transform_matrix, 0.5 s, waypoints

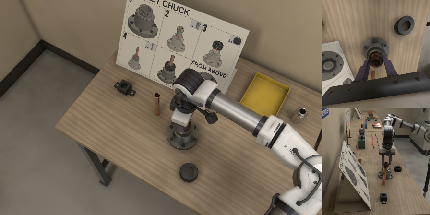R 647 261 104, 0 -1 -100, -99 -13 0, 39. Base. Camera 243 94 1040, 39 24 -89, 52 -86 -1
matrix: 0.125 -0.992 -0.004 0.647 -0.992 -0.125 -0.007 0.261 0.007 0.005 -1.000 0.104; gripper: 0.039
base: 0.000 0.000 0.000

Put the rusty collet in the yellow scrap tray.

matrix: 0.126 -0.992 -0.003 0.648 -0.992 -0.126 -0.007 0.261 0.007 0.004 -1.000 0.156; gripper: 0.000
